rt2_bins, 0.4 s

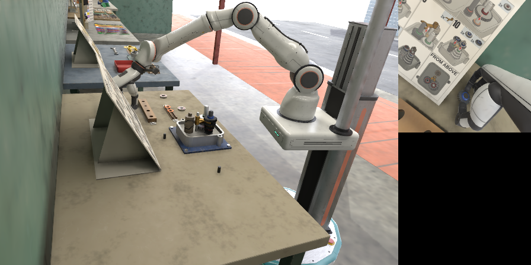R 822 -99 1, 2 4 -100, 95 31 3, 22, tips 23 37 155, 24 97 157, 9 64 89, -14 60 80, -31 59 72. Base. Camera 723 1122 534, -18 -87 -45, -98 16 9

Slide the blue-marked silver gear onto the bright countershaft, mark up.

0 128 128 142 128 128 128 241 128 128 128 128 128 128 128 128 128 128 128 128 128 128 128 128 128 128
